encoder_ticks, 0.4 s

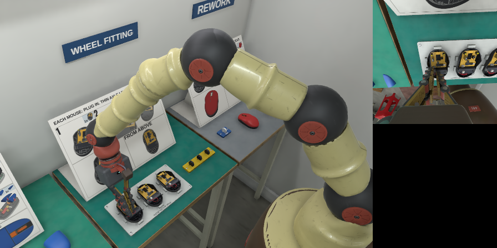R joints -14 41 23 81 10 56 16, 559 170 49, -36 5 -93, -16 -99 1, 6. Torso joints 255. Base. Camera 148 563 910, 38 -65 -66, -82 -56 8
1891,2510,2305,2965,2157,2687,2235,6,255,0,0,2048

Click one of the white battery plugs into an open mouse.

1911,2615,2259,2861,2180,2858,2208,5,255,0,0,2048
